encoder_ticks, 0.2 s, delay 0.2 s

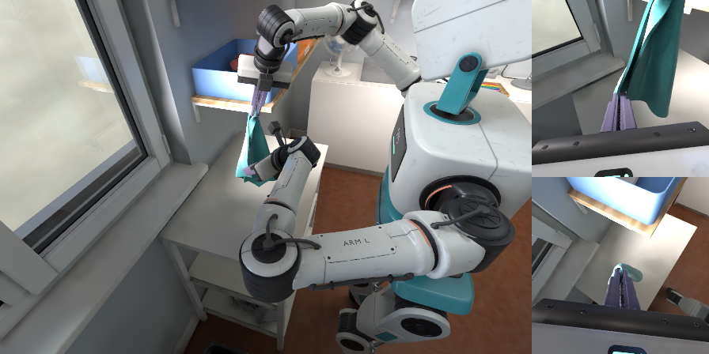R joints 127 7 -102 74 -77 100 128, 526 -67 1186, 33 -27 -90, -88 -42 -20, 4. L joints 88 31 -92 121 -141 71 76, 529 6 1017, 71 -30 -63, -39 -92 0, 3. Torso joints 373. Base. Camera 254 578 1545, 27 -70 -66, -94 -34 -2
3499,2129,890,2889,1167,3187,3505,4,3052,2402,1006,3426,441,2861,2911,3,373,0,0,2048

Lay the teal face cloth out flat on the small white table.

3496,2152,901,2941,1137,3165,3354,0,3066,2480,1010,3448,490,2778,2826,0,375,0,0,2048
